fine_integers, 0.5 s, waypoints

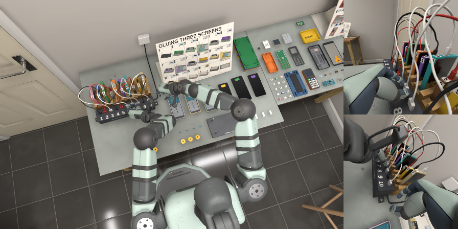R 595 0 116, -12 13 -98, 74 67 0, 12, tips 13 22 105, 13 57 105, 5 37 62, -8 34 55. L 605 166 91, 81 2 -59, 4 -100 2, 4, tips 12 -28 105, 14 -51 106, 6 -38 52, -8 -36 47. Base. Camera 198 94 1253, 25 -9 -96, -28 -96 2
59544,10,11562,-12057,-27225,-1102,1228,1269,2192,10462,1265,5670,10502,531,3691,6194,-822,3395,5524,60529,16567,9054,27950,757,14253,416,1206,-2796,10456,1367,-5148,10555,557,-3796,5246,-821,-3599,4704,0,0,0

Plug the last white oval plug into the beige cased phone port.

59532,4,11553,-12058,-27225,-1102,1241,1262,2120,10463,1291,5720,10491,513,3719,6129,-820,3394,5534,60536,16455,8827,27950,755,14252,0,1450,-3798,10153,1491,-4150,10248,555,-3802,5244,-819,-3603,4697,-3,-3,-6
